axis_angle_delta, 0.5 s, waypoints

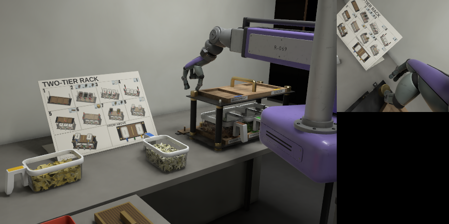R 635 242 1018, 0 0 -100, 78 63 0, 34, tips 16 23 121, 24 72 123, 6 73 123, -9 31 78, -18 32 70. Base. Camera -608 608 1274, 94 -20 -27, -21 -98 0

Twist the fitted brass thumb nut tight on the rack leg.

position: -1.2 -0.6 -1.7; rotation: 0.00 0.03 1.00 19.4; gripper: 2.1; thumb: -0.1 0.9 -0.1; index: -0.1 -0.6 -0.1; middle: 0.0 -0.7 -0.1; ring: 0.0 -0.1 -0.3; little: 0.1 0.0 -0.2
base: 0.0 0.0 0.0
